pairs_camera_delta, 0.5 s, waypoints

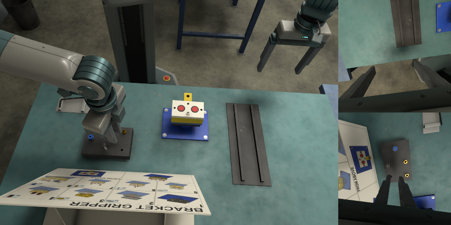R -158 64 710, -3 51 86, 33 -81 49, 22. L 354 -143 787, -4 51 86, -100 -6 -1, 112. Base. Camera 756, 3 -51 -86

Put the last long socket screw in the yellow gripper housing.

R: position x=-39 y=+21 z=+9 rotation rx=+0.7 ry=-7.1 rz=-11.0 | L: position x=+0 y=+0 z=+0 rotation rx=+0.1 ry=+0.1 rz=+0.0 | base forward=+0 left=+0 turn_left=+0.0
